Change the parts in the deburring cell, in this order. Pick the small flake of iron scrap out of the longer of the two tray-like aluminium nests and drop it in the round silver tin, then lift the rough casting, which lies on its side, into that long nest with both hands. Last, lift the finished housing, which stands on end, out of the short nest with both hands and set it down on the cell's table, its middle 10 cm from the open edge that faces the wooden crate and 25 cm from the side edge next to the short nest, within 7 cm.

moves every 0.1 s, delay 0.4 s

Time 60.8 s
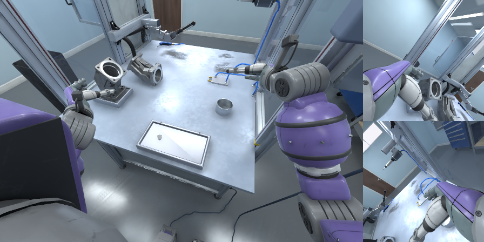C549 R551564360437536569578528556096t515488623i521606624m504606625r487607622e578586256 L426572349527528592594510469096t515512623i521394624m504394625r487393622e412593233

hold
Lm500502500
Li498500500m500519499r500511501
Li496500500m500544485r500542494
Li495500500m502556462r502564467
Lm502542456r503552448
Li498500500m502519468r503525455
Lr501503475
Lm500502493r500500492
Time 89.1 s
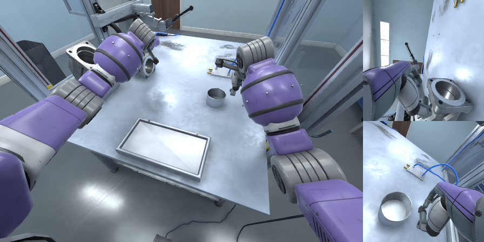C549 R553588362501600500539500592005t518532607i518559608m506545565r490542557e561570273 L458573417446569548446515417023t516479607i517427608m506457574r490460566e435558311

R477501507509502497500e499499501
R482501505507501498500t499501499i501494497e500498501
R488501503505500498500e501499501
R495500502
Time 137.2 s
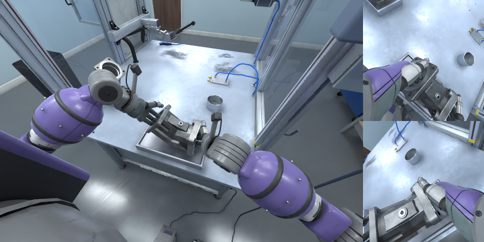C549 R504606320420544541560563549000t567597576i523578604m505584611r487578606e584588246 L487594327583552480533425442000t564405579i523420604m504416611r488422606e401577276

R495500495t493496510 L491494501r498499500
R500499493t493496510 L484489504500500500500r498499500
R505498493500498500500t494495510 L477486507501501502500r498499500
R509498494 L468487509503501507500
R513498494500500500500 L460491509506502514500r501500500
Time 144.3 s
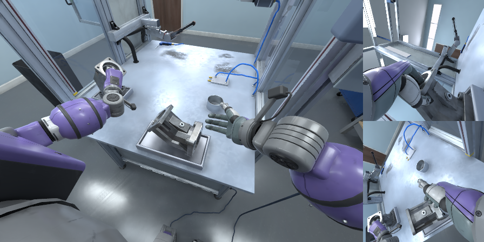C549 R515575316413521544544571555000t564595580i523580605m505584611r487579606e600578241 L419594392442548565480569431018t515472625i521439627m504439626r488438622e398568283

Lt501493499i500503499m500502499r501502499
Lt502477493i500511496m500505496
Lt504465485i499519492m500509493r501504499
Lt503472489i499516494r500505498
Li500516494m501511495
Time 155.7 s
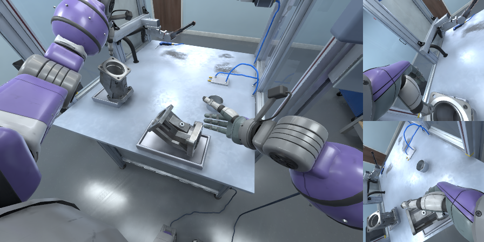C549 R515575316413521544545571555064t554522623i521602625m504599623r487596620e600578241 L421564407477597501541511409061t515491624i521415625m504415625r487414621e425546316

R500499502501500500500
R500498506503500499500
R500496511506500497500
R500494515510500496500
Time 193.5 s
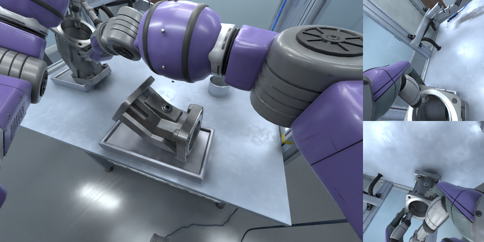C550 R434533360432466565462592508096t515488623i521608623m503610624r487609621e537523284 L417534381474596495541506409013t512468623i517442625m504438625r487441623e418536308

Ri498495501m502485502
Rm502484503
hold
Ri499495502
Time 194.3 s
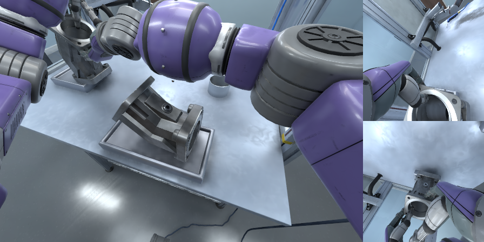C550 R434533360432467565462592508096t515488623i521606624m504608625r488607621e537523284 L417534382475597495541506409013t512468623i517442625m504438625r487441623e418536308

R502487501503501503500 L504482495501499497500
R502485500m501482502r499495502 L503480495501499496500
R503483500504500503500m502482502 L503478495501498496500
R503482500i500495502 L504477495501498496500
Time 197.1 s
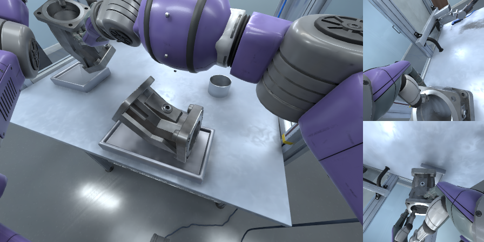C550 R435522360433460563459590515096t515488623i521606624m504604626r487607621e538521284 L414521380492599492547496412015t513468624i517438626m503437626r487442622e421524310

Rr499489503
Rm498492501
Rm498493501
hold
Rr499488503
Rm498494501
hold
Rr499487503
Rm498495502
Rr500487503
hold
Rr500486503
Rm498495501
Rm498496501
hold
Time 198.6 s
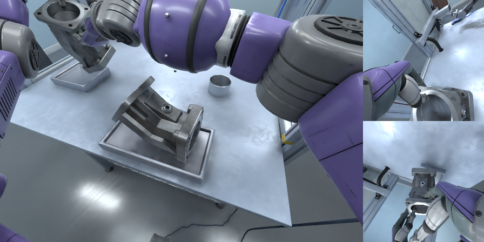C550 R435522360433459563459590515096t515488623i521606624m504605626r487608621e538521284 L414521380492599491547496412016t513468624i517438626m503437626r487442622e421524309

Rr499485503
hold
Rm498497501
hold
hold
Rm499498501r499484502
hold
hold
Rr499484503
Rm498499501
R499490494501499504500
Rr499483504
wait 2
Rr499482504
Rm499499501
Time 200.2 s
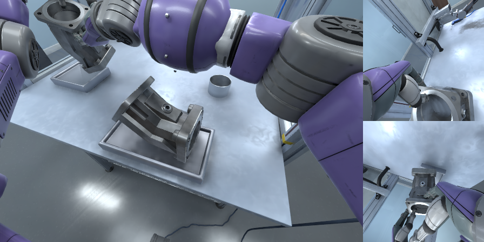C550 R435522360434459563459590515096t515488623i521606624m504606625r488608621e538521284 L414521380492599491548496412015t513468624i517438626m503437626r487442622e421524309

R498491493r499481504 L505475494
R497491491e498501500 L504475492
R495491489 L502475489e495487497
R494491486501498504500r499481504 L500476486e487486493
R492491482m498500500 L498477482e482487490
R492492479501497504500m498501500r499480504 L497478479e478487487
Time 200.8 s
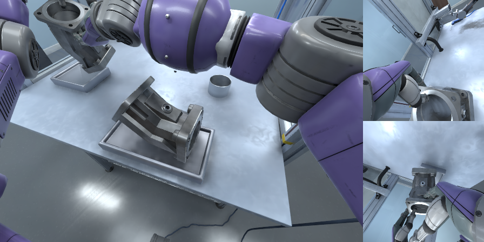C550 R435522360434459562459590516096t515488623i521606624m504606625r488608621e538521284 L414521380492599491547496412016t513468624i517438626m503437626r487442622e421524309

R490492477e498508500 L496478477e470494480
R490492475500497505500m498501501e499505500 L494478475e471494479
R489492473500497505500e498506500 L494479474e475495480
R489493473501497504500e498509500 L494482474e478496481
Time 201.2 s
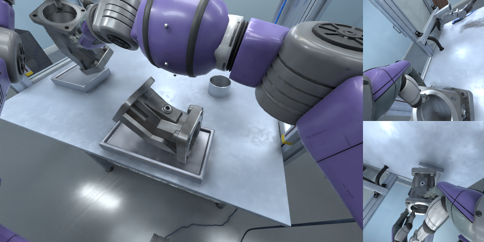C550 R433522357433459562459590515096t515488623i521606624m504605625r488608621e539523284 L412522376491599492547497412016t513468624i517438626m503437626r487442622e415524306

R489492474501497504500m498502501r500480503e497506500 L495482475e480496481
R489493475501497504500r500479503e496503500 L494482475e482497482
R489493475501497504500m498502501e496504500 L495482476e483499484
R490493476501496504500 L495483477
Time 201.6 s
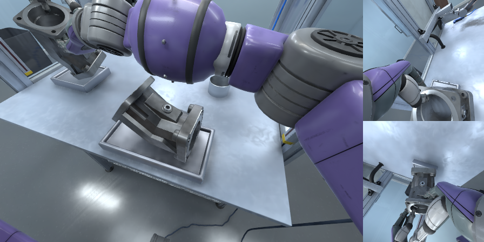C550 R430522349432458560458590514096t515488623i521606624m504605625r487608621e539524284 L408521368491599493547498412016t513468624i517438626m503437626r487442622e402523298

R490494477 L495484477
R490495477500497505500m497503501 L495484478
R489496477500496505500r499479503 L496485478
R490496478 L496486480
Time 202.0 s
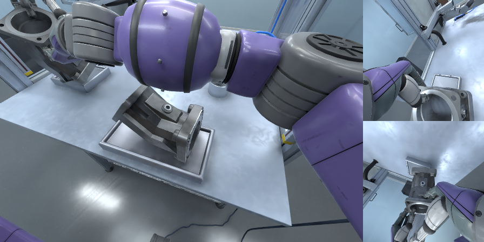C550 R426523340430458558458590514096t515488623i521606624m504605625r488608621e539525284 L404522359492599493547498412015t513468624i517438626m503437626r487442622e394522289

R491497479501496504500m497504500 L496487480
R491497480r499478503e494507499 L496488481
R491498481500496504500e493506499 L497488482
R491498482m497505501r500478503 L497488483
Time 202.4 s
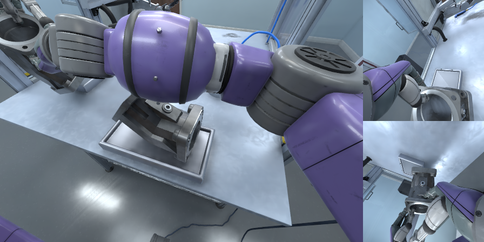C550 R422525332428458556457589512096t515488623i521606624m504605625r488608621e538528284 L400524351492599493547497412016t513468624i517437626m503437626r487442622e388522282

R492498483500497503500 L498489485
R492498485500497503500 L499488487
R494498487500497503500 L500488489
R495497490499497503500m497506500 L501488491
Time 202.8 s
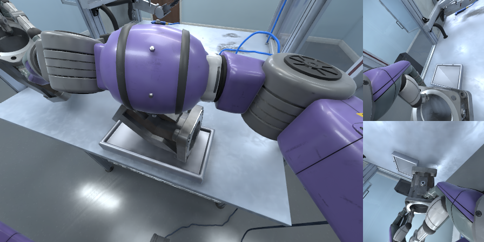C550 R419528326427458553457590511096t515488623i521606624m504605625r487608621e536530284 L397527344492599492547497412016t513468624i517437626m503437626r487442622e383523273

R496497492499497503500r500477503 L502488493
R496497493m497507500 L503487495
R497497494499498503500 L504487496
R497496495499498503500 L504487497
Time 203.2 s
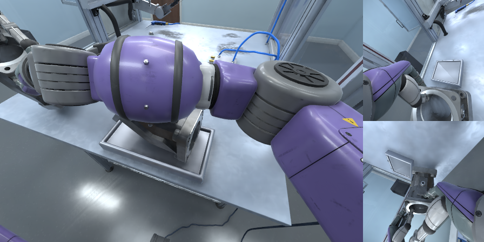C550 R416531321425460552458590509096t515488623i521606624m504605625r487608621e534533284 L394530340492599492547497412016t513468624i517437626m503437626r487442622e380522266

R498495495499498503500m496508500 L503486497
R498494495r500476503 L504484496
R498494495500498503500 L503484497
Rm497509500r500476503 L503485498
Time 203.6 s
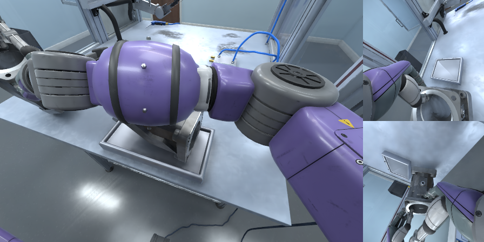C550 R415533320423462552460591507096t515488623i521606624m504605625r487608621e534533284 L394533338492599492547497412016t513468624i517437626m503437626r487442622e379522263

hold
Rm497511499r500476503
hold
Rm497512499
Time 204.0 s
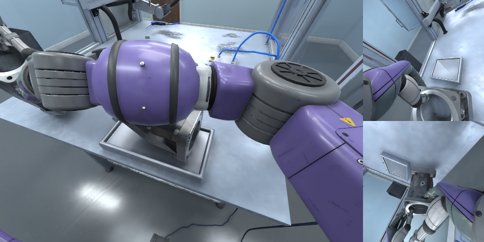C550 R415534320422463551461592507096t515488623i521606624m504604626r488607621e534532284 L394534338492599493547497412016t513468624i517437626m503437626r487442622e378522262

hold
Rm497513498
Rr499476503
Rm497514498
hold
Rm497515497
hold
L503485498
R498494497m498516497 L505486499
R500494498499499503500 L507487501501500502500
R502495500m498517497 L509488503
R503495502498499502500 L510489505500500503500
R504495503m498518496e503493501 L511490506500501503500
R504495503499499502500 L511491507500501503500
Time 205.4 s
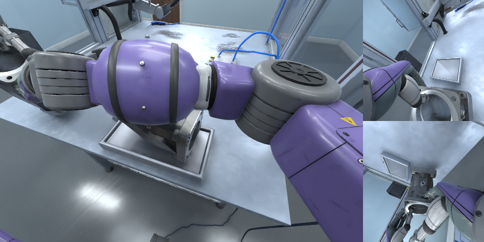C550 R415535320422463551461592507096t515488623i521606624m504604626r488607621e534532284 L394534338491599493547498412016t513468624i517437626m503437626r487442622e378522262

R504496503499499502500 L511491506501500504500
R505496503498499501500m500501500r499476503 L511492506501500504500
R507496502m502488503 L512492505501500504500
R507496502499499500500m502486503r499478503 L512493505501500504500
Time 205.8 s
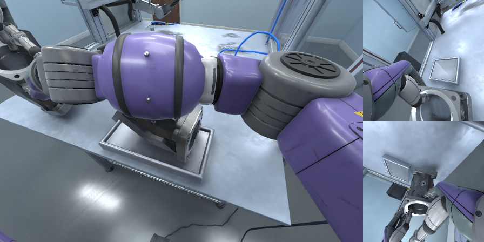C550 R417535322422465552462592506096t515488623i521606624m504605625r487607621e535529285 L397535341488599491545497411015t514468624i517437626m503438626r487442622e379522266

R507497502498499500500 L511496505501500505500
R507497502498499500500m501494501r499479503 L512496504501501505500
R508498501498499499500m501494501 L513496502501501505500
R508499499497500499500i499498501m501494501r499480504 L512496499502500505500
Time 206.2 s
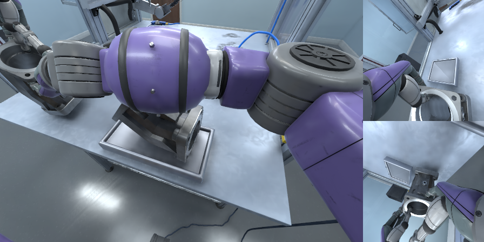C550 R419536325421467552464593504096t515488623i521607624m503613624r488605622e537527285 L401536344482598489544498410015t514468624i517438626m503438625r487443622e382523272

R508500498497500499500i499497501m501493501 L512496497504500506500
R508500497497499498500r498481504 L513495495504500506500
R508501496497499497500i499497501m501494501r498482503 L512497494504500506500
R507501497497500497500 L511497494504500505500
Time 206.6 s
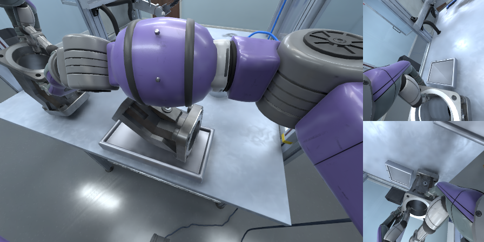C550 R421537327420471552468595503096t515488623i522608624m503609624r488605622e539524285 L405538346476596489542500409015t514468623i517437626m503439625r487443622e384525276

R507501497497500498500i499496501m501496501 L509497495503499504500
R506501497r499482503 L507497496503499504500
R505502498498500499500m501498501e505503500 L506498496
R505502497498500499500r500483502e504504500 L505498495502499502500
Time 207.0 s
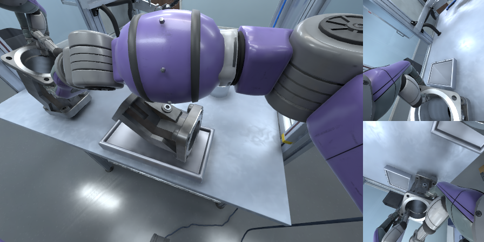C550 R424540326418477553473596500096t515488623i521607624m504605625r487605622e540521285 L409540346468595492541507409014t514468623i517438626m503439625r487443622e385525278

R504503497497500499500i500497501m501499501r500484502e503501500 L504498495502499502500
R504502497498500499500e503499500 L503498496502499502500
R503501497498500499500i500497501m501500500r500486502e502499500 L502498496
R501499497m500502500r500487502 L499496496501499501500
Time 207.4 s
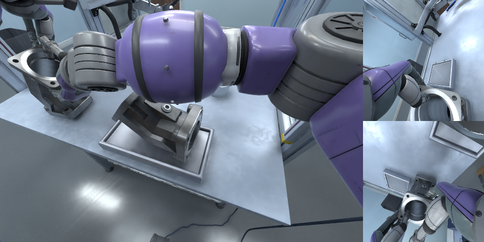C550 R426543327418480553476597498096t515488623i521606624m504604626r487604622e541521285 L411542345464593494541510409014t515468624i517438626m503439625r487443621e385526279

R501499497m500502499r500488502 L499496496
Rm499502499r500489502
Ri500497501r500490502
Ri500496501
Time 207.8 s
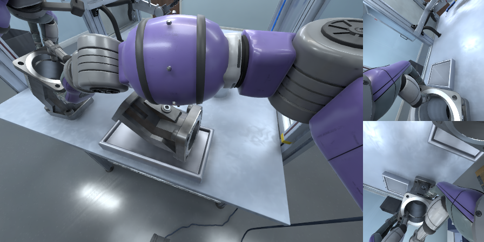C550 R426544327418482554477597497096t515488623i521605624m505604626r487603622e542521285 L413542345462592495540512409014t515468624i517438626m504440624r487444621e386526280

Ri500495501r500491502
Ri500494501r500492502
Ri500493502
Ri499491503r500493502
Rr500493502
Ri499489502r500494502
Ri499489502r500495501
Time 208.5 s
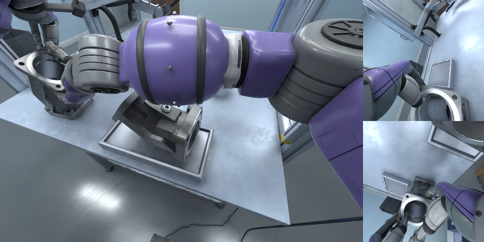C550 R426544327417482554477597497096t515488623i521604624m504606625r487604622e542522285 L413542345462592495540512409014t515468624i517438626m504440624r487444621e386527280

hold
Ri499489503r500496501
Rr500497501
Rr500498501
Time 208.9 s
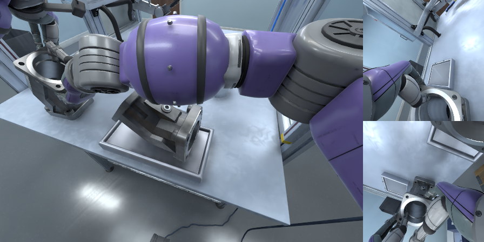C550 R426544327417483554477597496096t515488623i521603625m504606625r488604623e542522285 L413542345462592495540512409014t515468624i517438626m504440624r487444621e386527280

Rr500498500
hold
Rr500498500
Rr500499500
hold
Ri498488502r499500500
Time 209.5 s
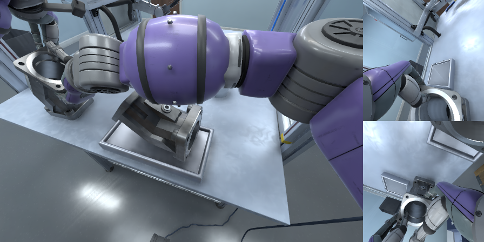C550 R426544327417483554477597496096t515488623i521603625m504606625r488605622e542521285 L413542345462592495540512409014t515468624i517438626m504440624r487444621e386527280

Lt503465483m501509497r501505498
hold
hold
Ri498488503r501500500
hold
hold
Rr500501500
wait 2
R501500497499500499500 L500496499501500500500
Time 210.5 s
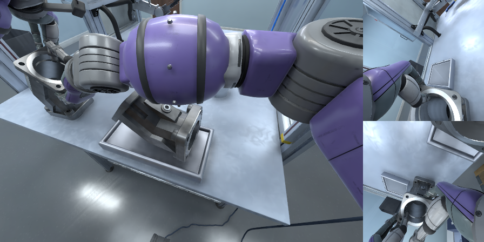C550 R426544327417483554477597496096t515488623i521604625m504606625r488606622e542521285 L413542345462592495540512409014t515468624i517438626m504440625r487444621e386527280

R503502497499500498500e502500500 L501502501500500500500t501473489i503520492m500506497r501504499
Re503502500 L501502501t500490497i501507498m500502499r500501500
Lt501500500i499499500m500499500r500499500
Lt500501500i498498500m500498500r500498500
Lt500501500i499497500m500497501r500497500
Lt500501499i499497500m500497500r500497500
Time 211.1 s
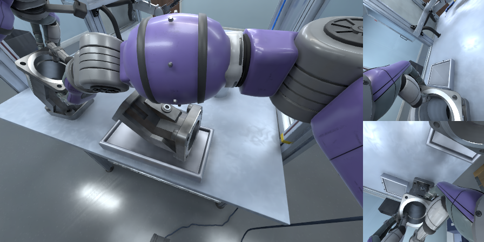C549 R427545326417485554479598495096t515488623i521601625m504606625r488607622e542521285 L413543346461592495540512409014t515469624i519439625m504440624r487444621e386527281

Lt501504500i500494500m500494501r500493500
Lt501510500i501490500m500489500r501490500
Lt500514500i502487499m500486500r501486500
Lt500516500i502484499m500488500r500483500
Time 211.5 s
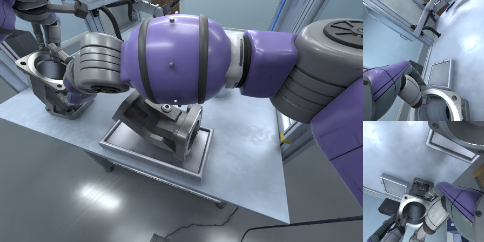C549 R427545326417485554479598495096t515488623i520601626m504606625r488607622e542522285 L413543346462592495540512409019t515471624i517436626m504438625r487441621e386527281

Ri499491502 Li503489499m500488500
Li502494500r500489500
hold
Lr500496500
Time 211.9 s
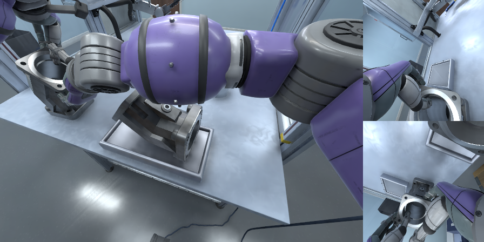C549 R427545326417485554479598495096t515488623i520601626m504606625r488607622e542522285 L413543346462592495540512409042t515482624i518424625m504425625r488429621e386527281

Ri500491502
hold
R501499499500500499500
R502500499499500498500i499492501 L501497500501500500500i501500500
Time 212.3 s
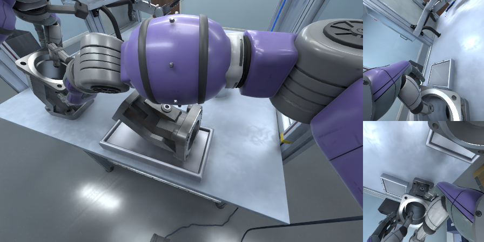C549 R427545326417485554479598495096t515488623i521601626m504606625r488607622e542522285 L413543346462592495540512409060t515491624i520416625m504416625r488415621e386527281

R504500500498500496500 L502493500502501499500
R507501500496501494500e500495500 L504489500503501499500
R510502501496502492500i499494501e503498500 L505485500504500499500e500492502
R512503505496504492500i500502500e502497500 L505484500505500498500e500489499
R514501511496507494500i501510498 L502482499506500498500
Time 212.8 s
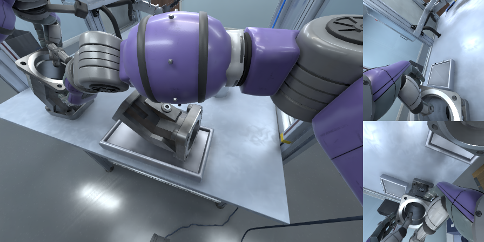C549 R428545326417488554482598494096t515488623i521598626m504606625r488607622e542520285 L413542346462592497540513409060t515491624i521416625m504416625r487415621e386527281

R516502517497512496500i501512497 L499484498507500498500
R517499521499515498500i501509498 L496483499508500497500
R518498524500517500500 L494483499508500497500
R519497525501518501500 L493483498508500497500
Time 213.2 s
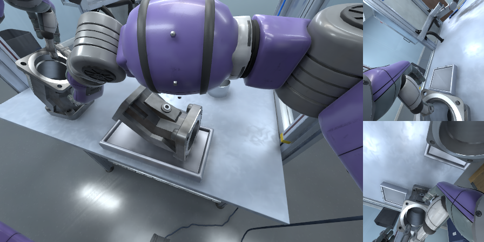C549 R432546328418499558491599489096t515488623i520595627m504606625r488607622e543519285 L415536346464593502540518410060t515491624i521416625m504416625r487415621e386524282

R519494525502517502500 L491481498509500497500
R518490525504516503500e499495499 L487479497510500497500
R518484527507516504500 L484477497511500496500
R517481527509515505500 L483478496511500495500
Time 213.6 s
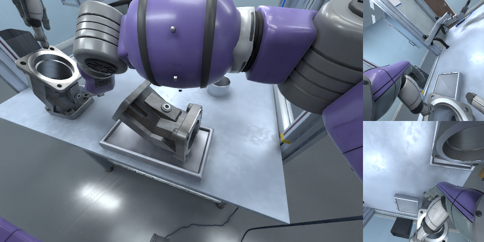C549 R440546338433501574490599490096t515488623i521606624m504606625r488607622e543517285 L414529346467594513541526412060t515491624i521416625m504416625r487415621e385523279

R517480528510514506500 L483478496512500496500
R516481526509514506500 L483478496512500496500
R511486519507510504500 L487483497509500497500
R507491512505507503500 L491489498505500498500
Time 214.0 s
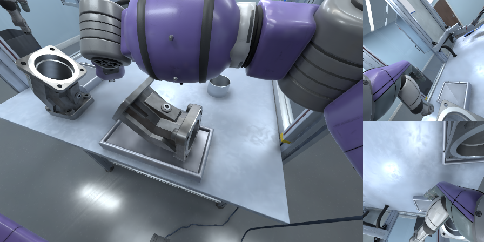C549 R449541350453492588484599500096t515488623i521606624m504606625r488607622e542516285 L408520346473592527542537417060t515491624i521416625m504416625r487415621e381523273

R504496507 L496496499502500499500
L499499500
L500500500
R500500499
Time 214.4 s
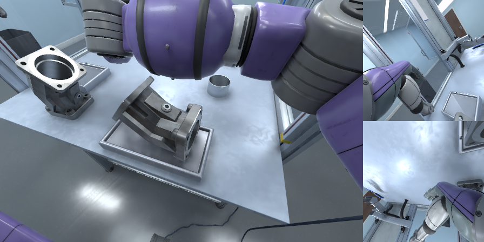C549 R455533359469479593479597515096t515488623i521606624m504606625r488607622e541517285 L402512345477589540544546423060t515491624i521416625m504416625r487415621e378523264

hold
hold
hold
hold
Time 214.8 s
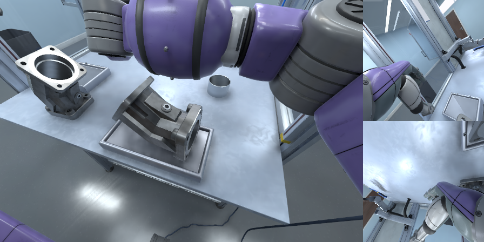C549 R456532361471477593478596516096t515488623i521606624m504606625r488607622e540517285 L402511344478588541545547424060t515491624i521416625m504416625r487415621e378523263

hold
hold
hold
hold
